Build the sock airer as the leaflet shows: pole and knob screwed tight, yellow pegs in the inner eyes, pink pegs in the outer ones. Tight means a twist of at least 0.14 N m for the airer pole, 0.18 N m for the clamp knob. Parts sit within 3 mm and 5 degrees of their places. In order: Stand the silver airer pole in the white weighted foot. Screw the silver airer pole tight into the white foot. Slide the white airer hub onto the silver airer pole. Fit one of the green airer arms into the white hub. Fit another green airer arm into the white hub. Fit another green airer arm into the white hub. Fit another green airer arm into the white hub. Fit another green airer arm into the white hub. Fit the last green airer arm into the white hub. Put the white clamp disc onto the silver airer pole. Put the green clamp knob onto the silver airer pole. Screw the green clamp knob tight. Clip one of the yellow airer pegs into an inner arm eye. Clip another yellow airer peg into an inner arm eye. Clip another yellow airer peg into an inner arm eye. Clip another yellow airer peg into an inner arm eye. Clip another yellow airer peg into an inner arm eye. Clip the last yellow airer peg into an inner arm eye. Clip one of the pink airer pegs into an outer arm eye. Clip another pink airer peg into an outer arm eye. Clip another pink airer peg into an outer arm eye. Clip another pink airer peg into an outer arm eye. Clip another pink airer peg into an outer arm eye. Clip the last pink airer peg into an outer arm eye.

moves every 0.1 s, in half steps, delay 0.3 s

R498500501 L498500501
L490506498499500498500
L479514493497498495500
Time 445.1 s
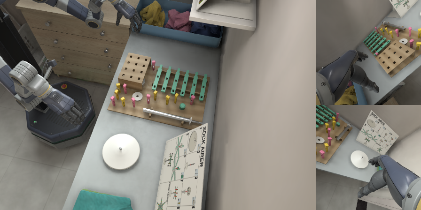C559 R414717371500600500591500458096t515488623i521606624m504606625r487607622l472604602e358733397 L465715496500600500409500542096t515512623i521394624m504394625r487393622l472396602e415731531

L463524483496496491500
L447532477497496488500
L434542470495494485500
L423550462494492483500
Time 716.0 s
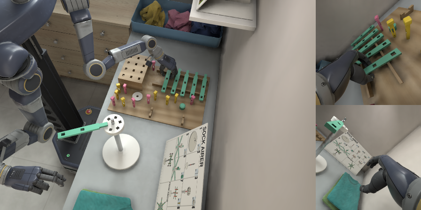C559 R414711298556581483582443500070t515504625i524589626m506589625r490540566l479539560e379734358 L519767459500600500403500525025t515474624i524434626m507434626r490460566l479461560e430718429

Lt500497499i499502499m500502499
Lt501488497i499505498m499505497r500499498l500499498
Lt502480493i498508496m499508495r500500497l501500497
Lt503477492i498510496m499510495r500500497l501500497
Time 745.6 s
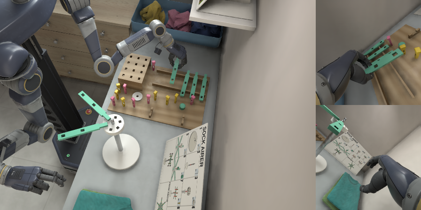C559 R414711298556581483582443500070t515504625i524589626m506589625r490540566l479539560e379734358 L529739456500600501403500525016t515471624i523440625m506440625r490458556l478458551e442717433

L458426462e492470467
L457426460
L457422458
L457424458
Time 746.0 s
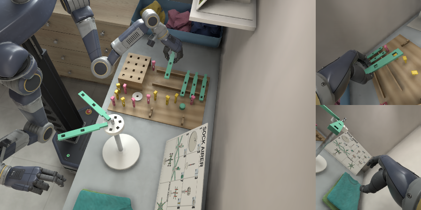C559 R414711298556581483582443500070t515504625i524589626m506589625r490540566l479539560e379734358 L521720448500600501403500525016t515471624i523440625m506440625r490458556l478458551e442712426

L459428458e496460466
L460428455e490448457
L461428453
L459440443
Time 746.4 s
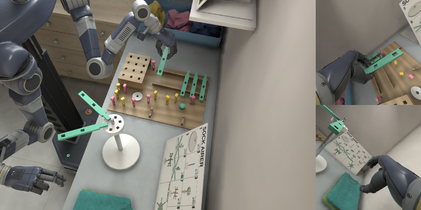C559 R414711298556581483582443500070t515504625i524589626m506589625r490540566l479539560e379734358 L511703439500600501403500525016t515471624i523440625m506440625r490458556l478458551e440705419

L455458432500500500500
L454474420499502498500e444492481
L456484413
L458490412498500499500
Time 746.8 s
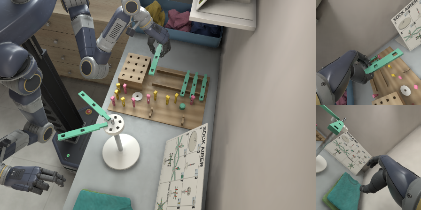C559 R414711298556581483582443500070t515504625i524589626m506589625r490540566l479539560e378734358 L503689427500600500403500525016t515471624i523440625m506440625r490458556l478458551e437696412

L458492414498500499500
L459492416499500498500
L458492414499500496500e455496494
L458492412t503468486i498516494r500499500
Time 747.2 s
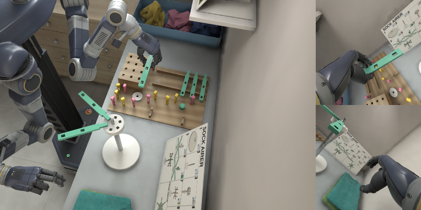C559 R414711298556581483582443500070t515504625i524589626m506589625r490540566l479539560e379734358 L493685408501600500403501525016t515471624i523440625m506440625r490458556l478458551e425695409

L460492412498502499500
L462496411
L464500411
L465500408e477478492
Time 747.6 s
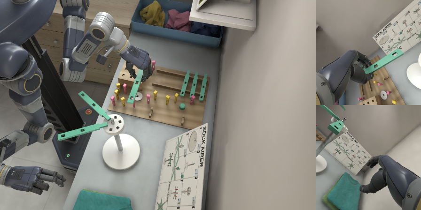C559 R414711298556581483582443500070t515504625i524589626m506589625r490540566l479539560e378734358 L484682388503600500403503525016t515470624i524440625m506440625r490457556l478458551e416695408

L468500405
L471500406
L471500408
L470502411
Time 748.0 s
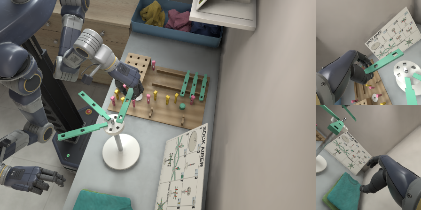C559 R414711298556581483582443500070t515504625i524589626m506589625r490540566l479539560e378734358 L476682368503600499403503526016t514470624i524440625m506439625r490457556l478458551e411691406

L468502411498500499500
L464504413e496452487
L458506419
L452520441
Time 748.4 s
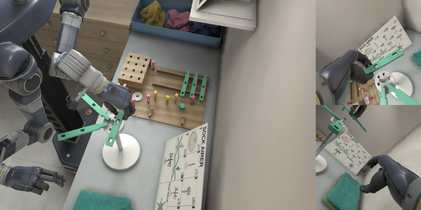C559 R414711298556581483582443500070t515504625i524589626m506589625r490540566l479539560e379734358 L470681347503600500403503526016t514470624i524440625m506439625r490457556l478458551e410684403

L452538470
L462544490
L477536498
L490520501
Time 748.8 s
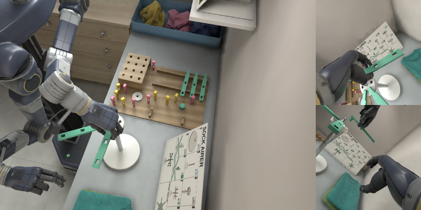C559 R414711298556581483582443500070t515504625i524589626m506589625r490540566l479539560e379734358 L460685331504600499403504526016t514470624i524440625m506439625r490457556l478458551e409675401

L497508503
hold
hold
hold
